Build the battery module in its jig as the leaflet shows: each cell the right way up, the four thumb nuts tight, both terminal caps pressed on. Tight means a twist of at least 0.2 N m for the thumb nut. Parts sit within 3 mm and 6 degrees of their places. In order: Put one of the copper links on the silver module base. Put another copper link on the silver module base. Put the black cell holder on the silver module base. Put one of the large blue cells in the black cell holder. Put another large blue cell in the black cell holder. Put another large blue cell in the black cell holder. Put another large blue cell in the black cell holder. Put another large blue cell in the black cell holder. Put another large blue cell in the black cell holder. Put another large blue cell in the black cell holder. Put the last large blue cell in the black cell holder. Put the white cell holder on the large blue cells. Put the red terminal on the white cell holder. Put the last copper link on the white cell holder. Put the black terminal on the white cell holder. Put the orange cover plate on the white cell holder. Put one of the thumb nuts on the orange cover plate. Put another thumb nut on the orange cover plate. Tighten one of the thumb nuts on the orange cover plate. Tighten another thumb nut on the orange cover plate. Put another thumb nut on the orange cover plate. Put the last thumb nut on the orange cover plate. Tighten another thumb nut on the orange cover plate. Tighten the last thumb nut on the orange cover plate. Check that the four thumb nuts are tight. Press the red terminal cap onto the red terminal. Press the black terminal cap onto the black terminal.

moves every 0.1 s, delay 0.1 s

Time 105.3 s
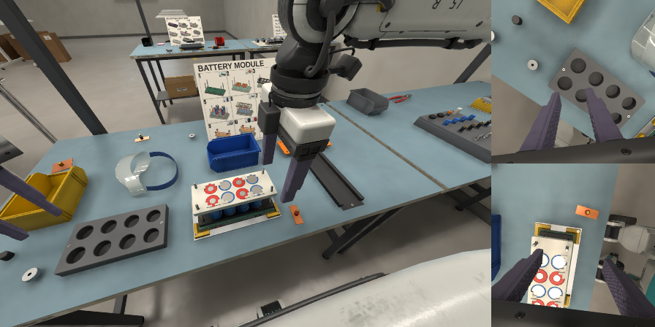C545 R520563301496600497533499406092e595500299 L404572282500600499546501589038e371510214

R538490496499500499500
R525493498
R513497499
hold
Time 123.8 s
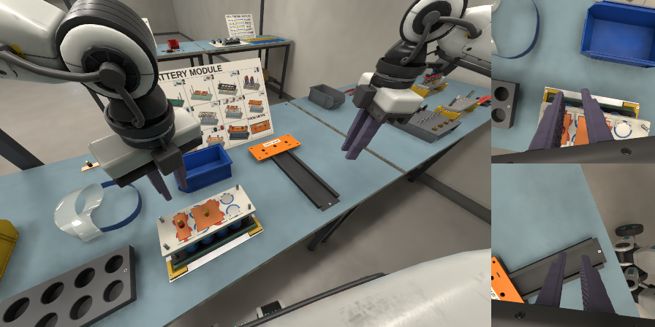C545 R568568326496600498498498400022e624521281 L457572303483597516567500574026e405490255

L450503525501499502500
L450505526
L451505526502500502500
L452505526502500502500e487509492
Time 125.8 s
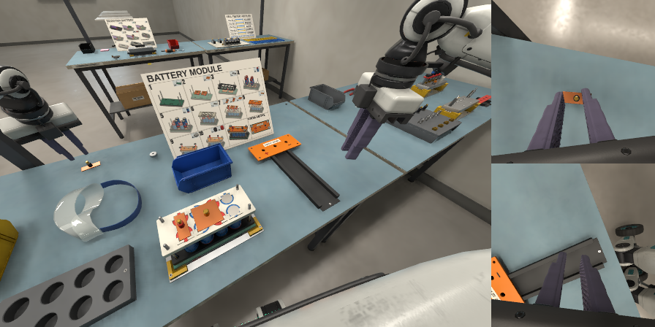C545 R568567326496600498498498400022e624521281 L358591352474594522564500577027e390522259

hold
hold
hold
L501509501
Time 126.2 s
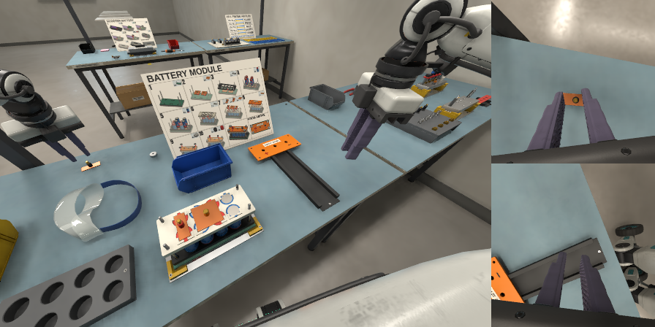C545 R568567326496600498498498400022e623521281 L358592352473594523564500577027e390522259

L501517502500499499500
L501521502
L501518502
L501514501
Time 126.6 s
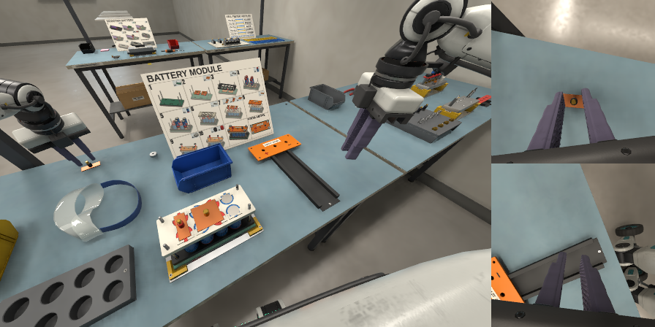C545 R568567326496600498498498400022e624521281 L358599352474594522564499577027e391525260

L500508501
L499504500
hold
L500500500
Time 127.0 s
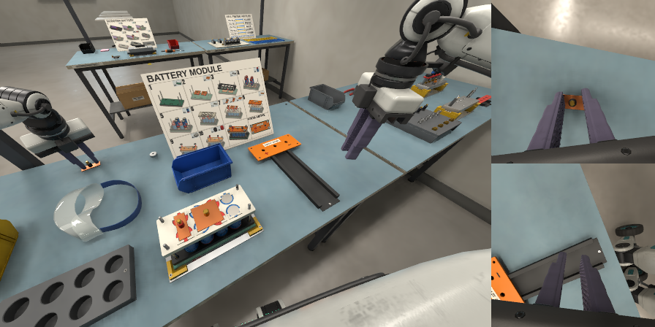C545 R568567326496600498498498400022e623521281 L358602353474594522564499577027e391528261

L500500500500500500473
hold
hold
hold
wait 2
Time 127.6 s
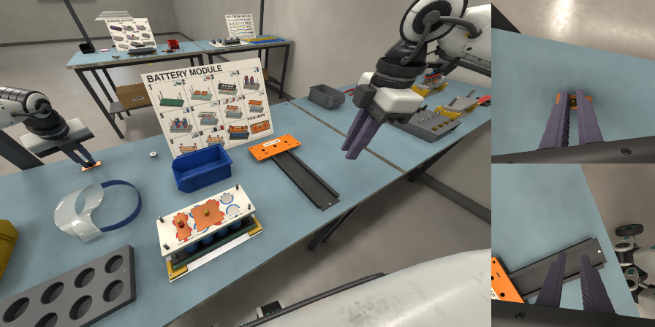C545 R568567326496600498498498400022e623521281 L358602353474594523564499577011e391528261

L500494500e501493499
L500484499
L504471497500502500500
L511460495499505500500
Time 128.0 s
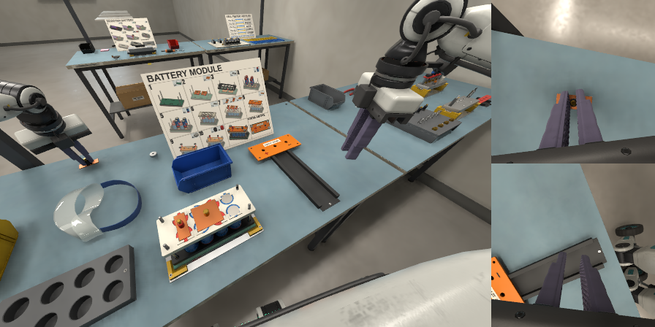C545 R568567326496600498498498400022e623521281 L358598352474594523564499577011e391525261

L521457492498508500500
L533464488496512499500
L542475485496516498500
L546486483496517498500
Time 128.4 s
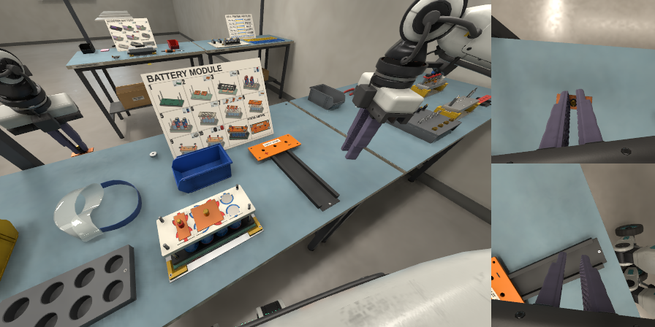C545 R568567326496600498498498400022e623521281 L370581349478595523575501566011e388515255

L549493481496517498500
L551495481496518498500
L551496480497518498500e497490491
L550497480497518498500
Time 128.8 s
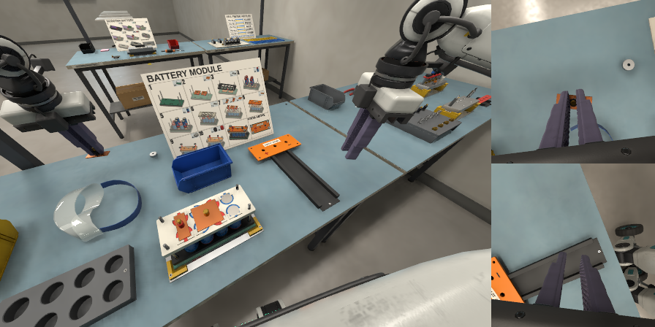C545 R568567326496600498498498400022e623521281 L390578342485596524588503547011e385510249

L549497480497518498500
L549497481498518498500
L549496482499518498500
L548495482499518497500
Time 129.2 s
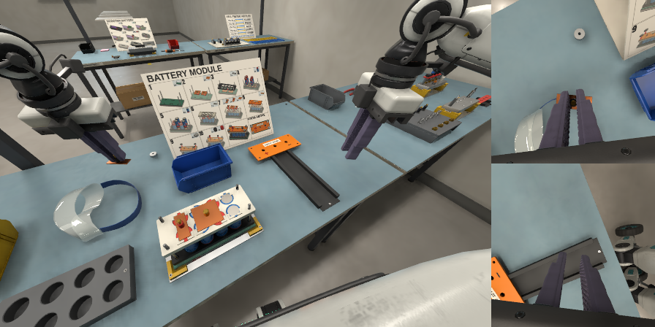C545 R568567326496600498498498400022e623521281 L415576332494597524598502518011e384507246

L547496482499518498500
L546497483500518498500e505494503
L547497483500518498500
L548497483500518498500
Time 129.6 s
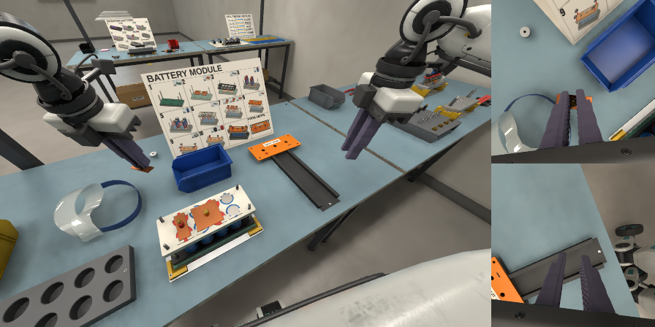C545 R568567326496600498498498400022e623521281 L437574324503597524600499490011e385505246

L549497482501518498500
L547497481501518498500
L546496480502518498500e511494509
L547496481502518498500e512493509
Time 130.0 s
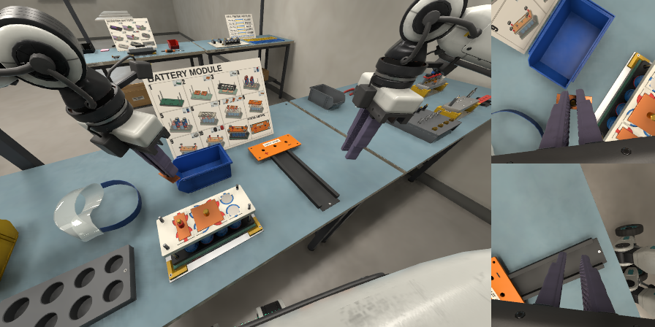C545 R568567326496600498498498400022e623521281 L459573316512597523593498463011e389504250

L547496481503518498500
L548496482503518498500
L548498483503517498500
L548500482503517498500
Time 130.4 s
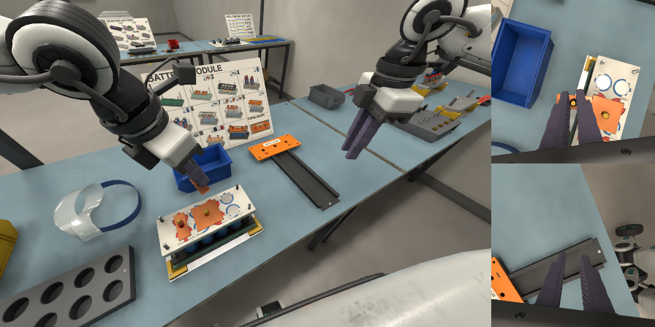C545 R568567326496600498498498400022e623521281 L481571307520595524579498439011e396501256

L539505485503514498500e518497513
L524512491502508499500
L511513496501504499500
hold
